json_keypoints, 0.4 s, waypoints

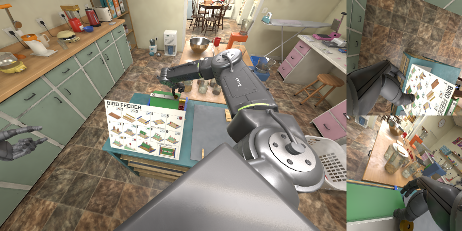R 586 -405 166, 0 0 -100, 17 -99 0, 40, tips 13 13 105, 21 65 106, 5 65 105, -8 35 52, -18 33 47. L 504 202 355, 22 -89 -40, 2 -41 91, 25, tips 13 -13 105, 13 -66 106, 6 -37 62, -8 -34 56, -18 -33 50. Base. Head -35 52. Camera 116 -43 683, 50 -35 -79, -57 -82 0
{"right": {"points": [585.5, -405.5, 286.3, 580.6, -376.0, 166.3, 590.6, -434.7, 166.2], "thumb": [13.0, 13.0, 104.7], "index": [20.9, 65.1, 105.9], "middle": [5.0, 65.1, 105.5], "ring": [-8.1, 34.6, 52.0], "little": [-18.0, 33.4, 47.4]}, "left": {"points": [477.9, 308.6, 403.3, 504.8, 192.6, 376.1, 504.0, 211.0, 334.7], "thumb": [12.9, -13.1, 104.5], "index": [12.9, -65.5, 105.7], "middle": [5.5, -36.5, 62.4], "ring": [-8.4, -33.8, 55.6], "little": [-17.6, -33.2, 49.9]}, "base": [0.0, 0.0, 0.000], "head": [-0.611, 0.906]}

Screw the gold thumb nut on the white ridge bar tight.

{"right": {"points": [585.4, -404.7, 286.3, 579.5, -369.3, 166.3, 591.6, -440.0, 166.3], "thumb": [11.7, 2.8, 103.7], "index": [20.9, 66.2, 105.8], "middle": [5.0, 66.0, 105.5], "ring": [-8.0, 34.3, 55.4], "little": [-17.8, 33.3, 49.9]}, "left": {"points": [478.3, 308.3, 403.2, 505.1, 192.5, 375.5, 504.4, 210.6, 334.9], "thumb": [13.0, -13.0, 104.5], "index": [12.9, -65.6, 105.7], "middle": [5.5, -36.5, 62.5], "ring": [-8.4, -33.8, 55.0], "little": [-17.5, -33.2, 49.9]}, "head": [-0.608, 0.907]}
